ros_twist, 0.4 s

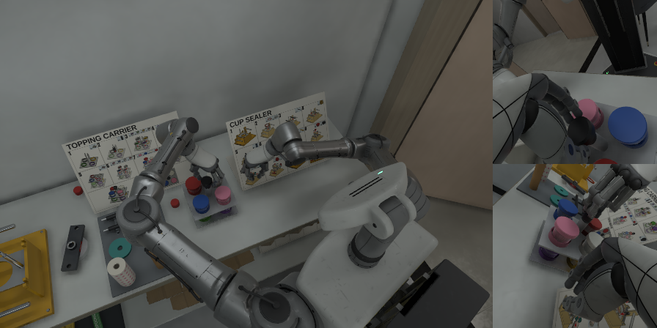R 546 -127 112, 0 0 -100, 57 82 0, 11, tips 16 37 134, 26 64 135, 7 64 135, -11 44 71. L 618 42 169, 0 1 -100, 82 58 1, 41, tips 14 -20 134, 26 -77 135, 7 -77 135, -11 -47 60. Base. Camera 2 368 1203, 45 -37 -81, -65 -76 -1

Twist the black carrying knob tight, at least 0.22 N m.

right_twist: {linear: {x: 0.000, y: 0.002, z: 0.001}, angular: {x: 0.00, y: 0.00, z: 0.00}}
right_gripper: {position: 0.011}
right_thumb: {thumb_x: 0.000, thumb_y: 0.000, thumb_z: 0.000}
right_index: {index_x: 0.000, index_y: 0.000, index_z: 0.000}
right_middle: {middle_x: 0.000, middle_y: 0.000, middle_z: 0.000}
right_ring: {ring_x: 0.000, ring_y: 0.000, ring_z: 0.000}
left_twist: {linear: {x: 0.002, y: 0.002, z: 0.001}, angular: {x: 0.00, y: 0.00, z: 1.99}}
left_gripper: {position: 0.050}
left_thumb: {thumb_x: -0.001, thumb_y: 0.002, thumb_z: 0.001}
left_index: {index_x: 0.000, index_y: -0.006, index_z: 0.000}
left_middle: {middle_x: 0.000, middle_y: -0.007, middle_z: 0.000}
left_ring: {ring_x: 0.000, ring_y: 0.005, ring_z: 0.019}
cmd_vel: {linear: {x: 0.000, y: 0.000}, angular: {z: 0.000}}
